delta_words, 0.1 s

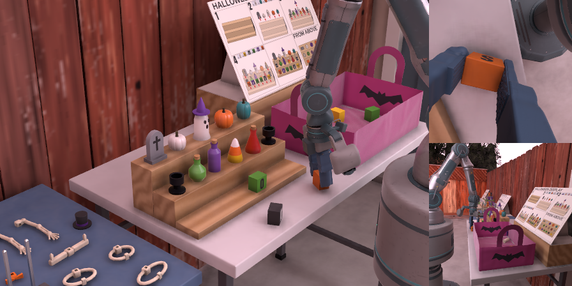R 285 828 1487, 17 98 6, 30 0 -95, 38. Base. Camera 861, 0 43 90, 100 1 0

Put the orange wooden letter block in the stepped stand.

R up 27 tipaway 0 close 11 B500500500
